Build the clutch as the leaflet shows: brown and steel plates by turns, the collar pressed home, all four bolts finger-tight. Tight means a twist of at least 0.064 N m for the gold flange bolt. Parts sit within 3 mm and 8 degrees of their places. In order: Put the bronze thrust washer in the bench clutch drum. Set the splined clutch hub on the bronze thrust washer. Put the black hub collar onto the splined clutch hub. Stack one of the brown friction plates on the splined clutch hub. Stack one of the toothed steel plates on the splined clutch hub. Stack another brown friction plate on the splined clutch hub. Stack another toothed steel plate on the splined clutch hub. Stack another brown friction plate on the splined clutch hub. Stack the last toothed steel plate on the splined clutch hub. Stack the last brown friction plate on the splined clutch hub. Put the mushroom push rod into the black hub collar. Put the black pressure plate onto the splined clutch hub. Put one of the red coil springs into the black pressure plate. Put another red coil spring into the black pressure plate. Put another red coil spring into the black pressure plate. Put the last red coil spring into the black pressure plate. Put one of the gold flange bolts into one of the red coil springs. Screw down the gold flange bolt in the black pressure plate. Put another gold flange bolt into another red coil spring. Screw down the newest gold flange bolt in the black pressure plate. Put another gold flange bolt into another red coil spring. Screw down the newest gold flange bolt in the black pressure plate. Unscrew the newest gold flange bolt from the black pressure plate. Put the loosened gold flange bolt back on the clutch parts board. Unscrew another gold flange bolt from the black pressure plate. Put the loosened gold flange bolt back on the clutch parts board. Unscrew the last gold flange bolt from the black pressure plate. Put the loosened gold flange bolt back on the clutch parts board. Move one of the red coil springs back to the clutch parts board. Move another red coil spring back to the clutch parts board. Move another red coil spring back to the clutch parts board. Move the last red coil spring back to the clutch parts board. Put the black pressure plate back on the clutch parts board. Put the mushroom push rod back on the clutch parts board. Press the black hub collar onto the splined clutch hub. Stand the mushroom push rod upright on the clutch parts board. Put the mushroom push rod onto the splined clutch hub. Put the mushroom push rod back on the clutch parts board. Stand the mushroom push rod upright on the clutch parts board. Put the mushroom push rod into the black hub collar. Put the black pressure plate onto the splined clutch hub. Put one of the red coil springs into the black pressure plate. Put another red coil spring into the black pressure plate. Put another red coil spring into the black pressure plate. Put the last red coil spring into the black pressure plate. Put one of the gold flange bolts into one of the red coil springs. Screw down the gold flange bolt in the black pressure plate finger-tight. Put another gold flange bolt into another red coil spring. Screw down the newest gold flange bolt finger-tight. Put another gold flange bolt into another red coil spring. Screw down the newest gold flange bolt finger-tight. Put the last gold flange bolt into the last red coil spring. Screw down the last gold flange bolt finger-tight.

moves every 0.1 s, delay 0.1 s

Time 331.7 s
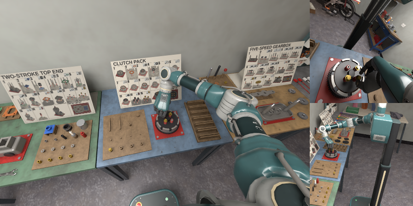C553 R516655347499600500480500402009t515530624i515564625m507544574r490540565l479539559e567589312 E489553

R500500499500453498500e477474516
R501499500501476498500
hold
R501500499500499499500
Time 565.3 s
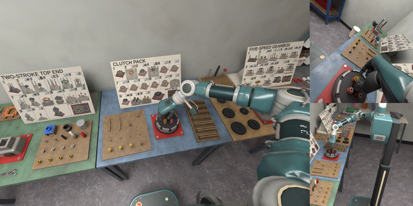C553 R517653338500600500402500481009t515530624i515563625m506544575r490540566l478539559e598574299 E489553

R499499499
R499500499
R499503499
R499506499501499500500
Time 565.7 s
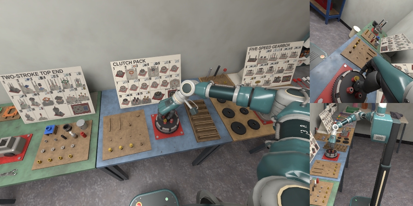C553 R517653338500600500402500481009t515530624i515563625m506544575r490540566l478539559e598574299 E489553

R499508499
R499507499
R500504499
hold
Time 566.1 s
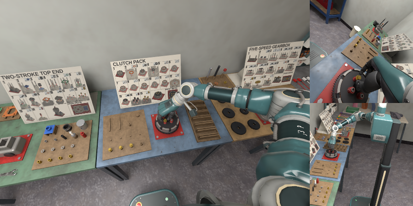C553 R517656338500600501402500480009t515530624i515563625m506544575r490540566l478539559e597575299 E489553

R499500499
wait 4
R499499499
hold
hold
R499500499t500504500i500496500
hold
Rt500504500i500496500
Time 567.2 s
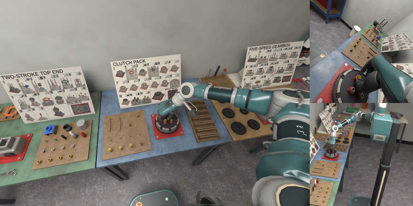C553 R517656339500600501402501480006t515532624i515561625m506544575r490540566l478539559e597576299 E489553

Rt500504500i500496500
Rt500504500i500496500
Rt500501500i500499500
Rt501505498i501495498m500500498r500500498l500500499
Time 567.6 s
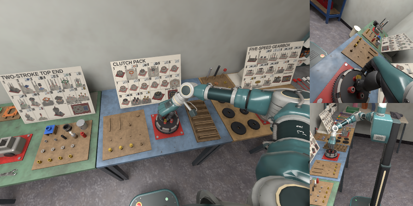C553 R517656339500600501402500480002t515534625i516559626m506544574r490540566l478539559e597575299 E489553

Rt501508497i501492497m500500497r500500497l501500497
Rm500500497
Rt501509498i502492498m500500497r500500497l501501497
Rt501508498m500500497r500500497
Ri501492497m500500497l500500498
